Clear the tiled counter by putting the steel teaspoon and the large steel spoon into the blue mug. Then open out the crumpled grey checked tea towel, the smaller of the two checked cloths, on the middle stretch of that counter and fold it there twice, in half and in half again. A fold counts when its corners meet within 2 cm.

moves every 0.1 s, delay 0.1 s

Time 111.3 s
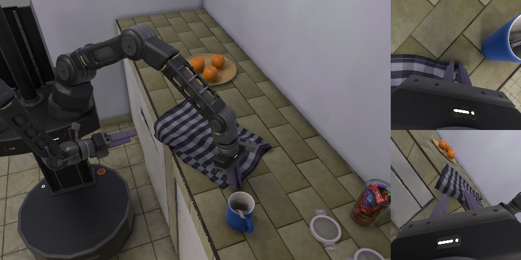C544 R446703453576524560547416474046e357611420 L539719409524595480436500423009e459616465

hold
hold
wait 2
L495501499
L491501496
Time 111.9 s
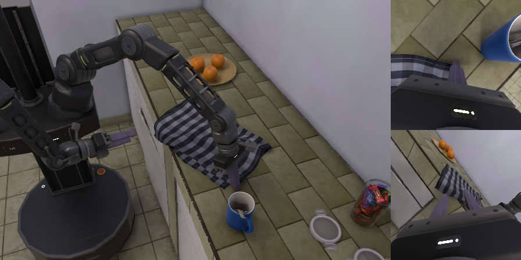C544 R446703453576524560547416474046e357611420 L539719409524595480436500423000e459616465

L489501494
L488501494
L488501494
L488501494
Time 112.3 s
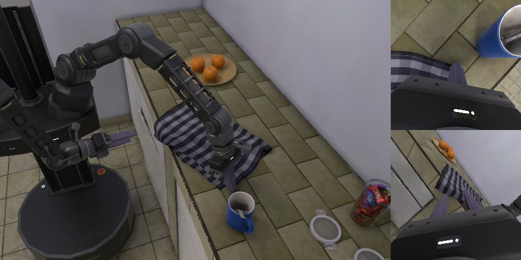C544 R446703453576524560547416474046e357611420 L535719406524595480436500423000e458614464

L491501496
hold
hold
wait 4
L497491500500501500526
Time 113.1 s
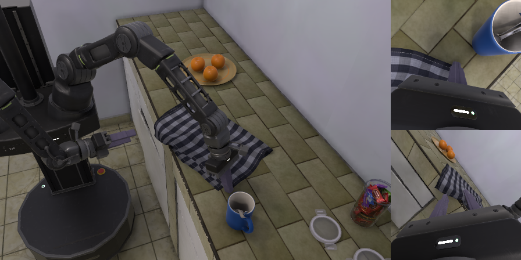C544 R446703453576524560547416474046e357611420 L532719405524595480436500423000e456613463

L496482500500504500500
L496484499501510500500
L497492500501515500500
L497497500501517501500
